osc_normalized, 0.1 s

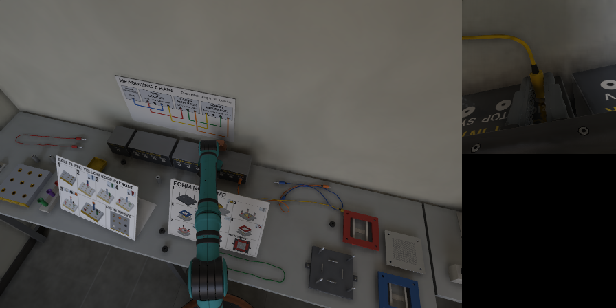R 773 12 57, -1 0 -100, 29 96 0, 13. Base. Camera 63 -48 1268, 57 -3 -82, -3 -100 1

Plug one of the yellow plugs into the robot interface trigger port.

[0.013, 0.000, -0.001, 0.000, 0.000, 0.000, 1.00, 0.000, 0.000, 0.000]
